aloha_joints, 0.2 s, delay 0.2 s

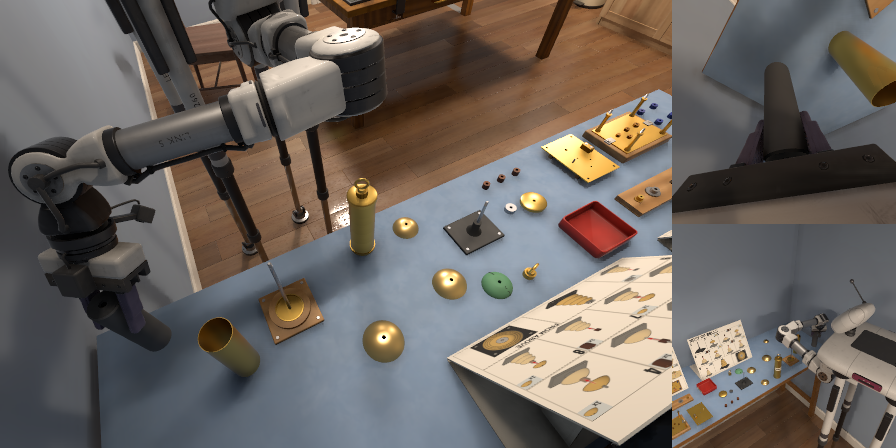R joints 1 102 89 109 104 76 111, 574 -462 172, 33 -32 -89, 70 71 0, 44. Torso joints 680. Base. Camera 918 -294 618, -50 32 -81, 61 79 -7
[0.014, 1.777, 1.556, 1.911, 1.814, 1.335, 1.932, 0.40, 0.680, 0.000, 0.000, 0.000]

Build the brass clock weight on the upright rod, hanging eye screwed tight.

[-0.025, 1.845, 1.475, 1.929, 1.735, 1.400, 1.899, 0.31, 0.680, 0.000, 0.000, 0.000]
